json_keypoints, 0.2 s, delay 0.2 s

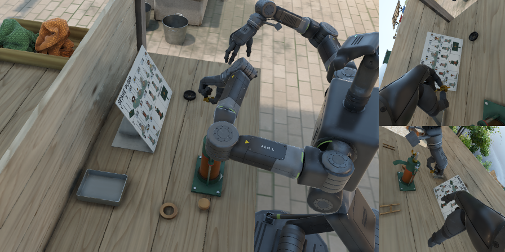R 449 -303 1105, 4 7 -100, 53 85 9, 96, tips 15 -12 123, 24 103 125, 7 106 125, -10 40 66, -21 39 60. L 495 -47 1049, 18 31 -93, -86 51 0, 5, tips 17 -32 106, 18 -59 108, 6 -44 67, -10 -42 59, -21 -41 54. Base. Camera 205 1006 2000, 22 -67 -71, -93 -37 6
{"right": {"points": [443.9, -312.3, 1224.6, 418.7, -352.4, 1100.0, 479.7, -254.3, 1110.1], "thumb": [14.7, -12.0, 123.0], "index": [23.7, 103.3, 125.1], "middle": [6.5, 106.0, 125.4], "ring": [-9.8, 40.3, 65.8], "little": [-21.2, 39.3, 59.6]}, "left": {"points": [473.0, -83.8, 1161.0, 484.3, -40.2, 1049.0, 505.6, -52.9, 1049.0], "thumb": [17.2, -31.5, 106.4], "index": [18.2, -58.8, 107.9], "middle": [6.1, -43.9, 66.6], "ring": [-9.9, -41.5, 59.2], "little": [-21.3, -40.9, 54.1]}, "base": [0.0, 0.0, 0.000]}

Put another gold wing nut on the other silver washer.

{"right": {"points": [442.8, -313.5, 1224.8, 417.5, -353.6, 1100.2, 478.6, -255.5, 1110.3], "thumb": [14.5, -12.3, 123.3], "index": [23.2, 105.0, 124.4], "middle": [6.5, 106.0, 125.7], "ring": [-10.0, 40.6, 65.0], "little": [-20.8, 39.6, 59.1]}, "left": {"points": [472.1, -84.7, 1161.1, 484.5, -41.7, 1049.2, 503.7, -53.1, 1049.2], "thumb": [17.0, -33.1, 105.3], "index": [19.3, -55.3, 106.5], "middle": [6.1, -43.9, 66.8], "ring": [-9.9, -42.0, 58.5], "little": [-20.9, -40.9, 54.3]}, "base": [-56.3, -20.9, 0.182]}
